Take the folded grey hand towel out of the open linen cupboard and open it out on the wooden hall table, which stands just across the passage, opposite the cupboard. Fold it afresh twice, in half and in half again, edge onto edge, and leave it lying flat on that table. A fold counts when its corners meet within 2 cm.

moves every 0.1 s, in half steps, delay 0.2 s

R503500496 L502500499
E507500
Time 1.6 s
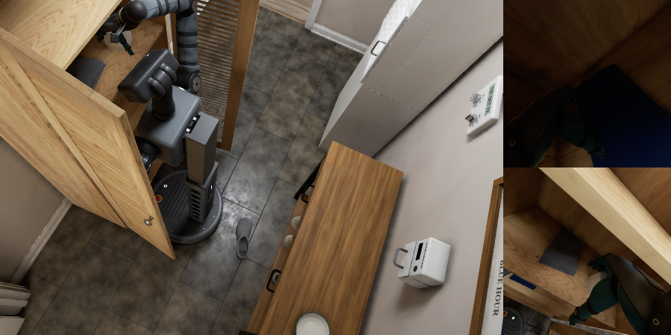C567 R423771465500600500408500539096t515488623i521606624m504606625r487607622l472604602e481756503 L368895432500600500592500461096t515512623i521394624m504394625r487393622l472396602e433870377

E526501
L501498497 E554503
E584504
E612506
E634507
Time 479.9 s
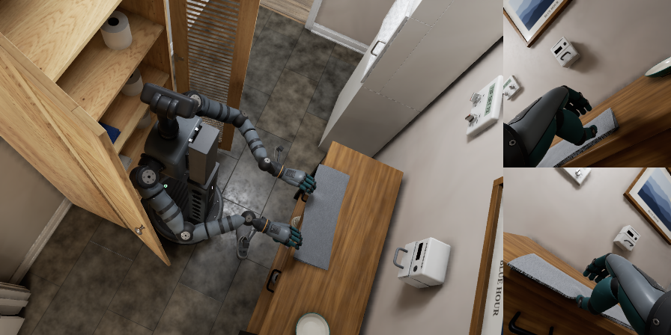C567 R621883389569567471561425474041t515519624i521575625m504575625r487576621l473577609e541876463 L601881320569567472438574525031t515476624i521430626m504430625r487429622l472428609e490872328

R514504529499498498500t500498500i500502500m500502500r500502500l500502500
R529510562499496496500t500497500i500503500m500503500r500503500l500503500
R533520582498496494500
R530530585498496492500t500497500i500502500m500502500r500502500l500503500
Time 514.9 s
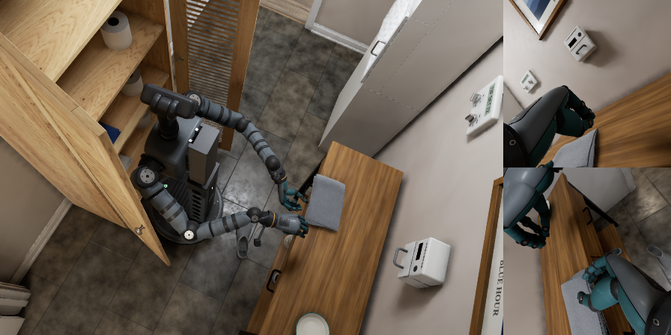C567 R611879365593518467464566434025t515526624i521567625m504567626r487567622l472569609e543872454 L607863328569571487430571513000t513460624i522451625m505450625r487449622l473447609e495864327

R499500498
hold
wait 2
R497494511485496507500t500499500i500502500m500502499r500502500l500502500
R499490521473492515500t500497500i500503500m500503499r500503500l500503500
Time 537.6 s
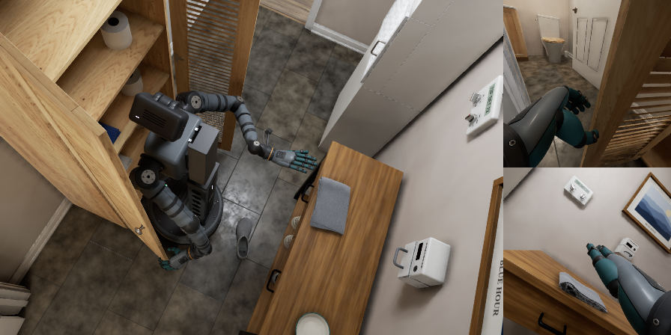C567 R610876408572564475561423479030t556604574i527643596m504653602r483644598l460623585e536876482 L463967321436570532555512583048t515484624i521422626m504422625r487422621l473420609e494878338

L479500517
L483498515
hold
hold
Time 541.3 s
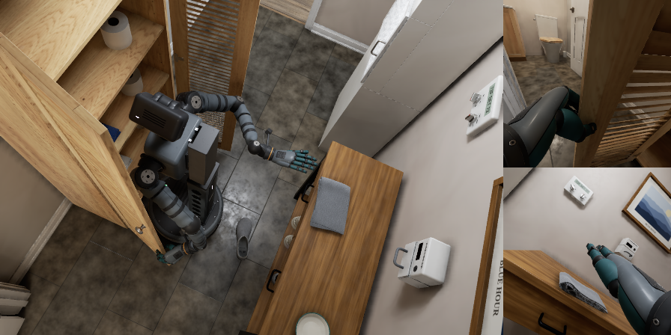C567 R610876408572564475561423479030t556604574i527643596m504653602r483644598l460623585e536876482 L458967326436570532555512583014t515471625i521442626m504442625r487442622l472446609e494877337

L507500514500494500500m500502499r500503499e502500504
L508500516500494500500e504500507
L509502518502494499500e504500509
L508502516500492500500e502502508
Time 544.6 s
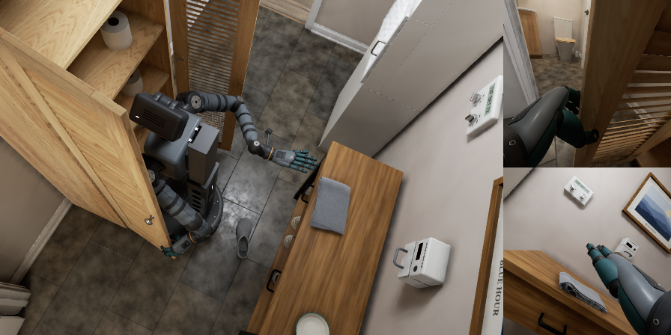C567 R610876408573564475561423479030t556604574i527643596m504653602r483644598l460623585e536876482 L466967334432570523543512590047t515484624i521423626m504422626r487422621l472420610e495877340

L537490475t500504500i500495500m500495500r500495500l500495500e492506497
L539488474t500510500i500490500m500490500r500490500l500489499e494508501
L541486475t500515500i500485500m500485500r500485500l500487498e498508505
L538484477t500518500i500484500m500483500r500485500l500487496e502506508
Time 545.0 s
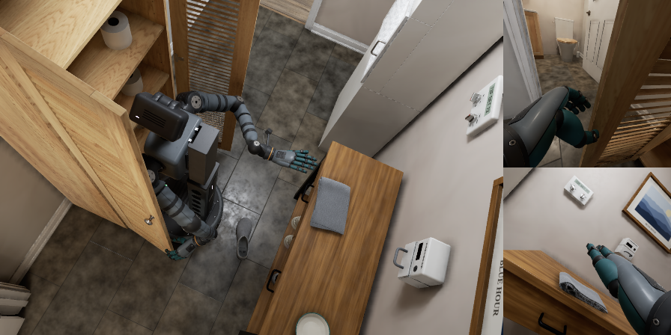C567 R610876408573564475561423479030t556604574i527643596m504653602r483644598l460623585e536876482 L474965328432570523543512590055t515488624i521418626m504418626r487417621l472415610e494878339

L534482479t500518499i500485500m500482500r501486500l500487494
L529482481t500514498i500489499m500486499r500486500l500492496
L519486489i500492498l500493497
Ll499494497
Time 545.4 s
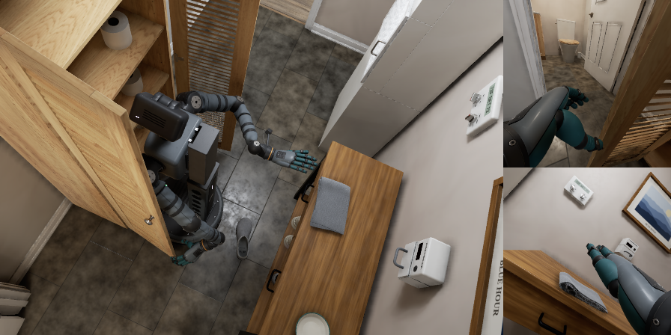C567 R610876408572564475561423479030t556604574i527643596m504653602r483644598l460623585e536876482 L481962324432570523543512590093t515507624i521400626m504399626r487401622l473402606e495879340

Lt500501500m500499500
hold
hold
hold
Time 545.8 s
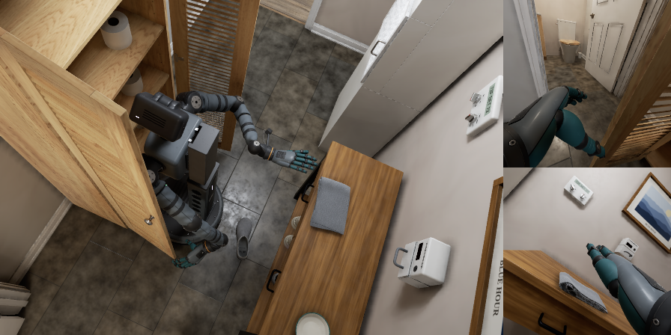C567 R610876408573564475561423479030t556604574i527643596m504653602r483644598l460623585e536876482 L483961323432570523543512590096t515513623i522395624m504394625r487394622l472396602e495879340

hold
hold
hold
hold
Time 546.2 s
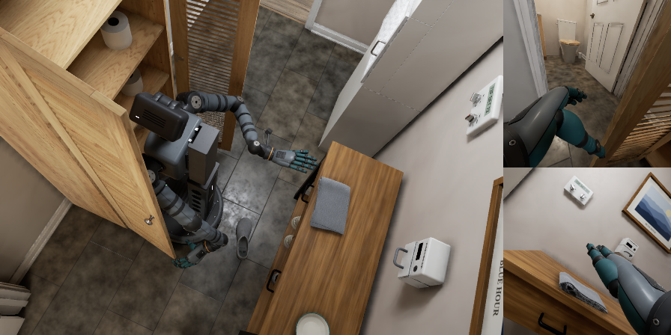C567 R610876408572564475561423479030t556604574i527643596m504653602r483644598l460623585e536876482 L483961323432570523543512590096t515512623i522394624m504394625r487394622l472396602e495879340

hold
hold
hold
hold
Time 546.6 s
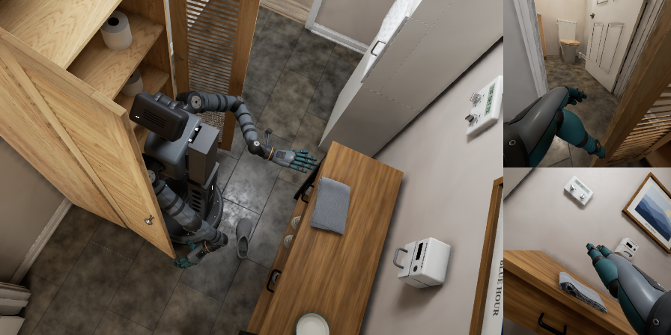C567 R610876408572564475561423479030t556604574i527643596m504653602r483644598l460623585e536876482 L483961323432570523543512590096t515512623i522394624m504394625r487394622l472396602e495879340

done
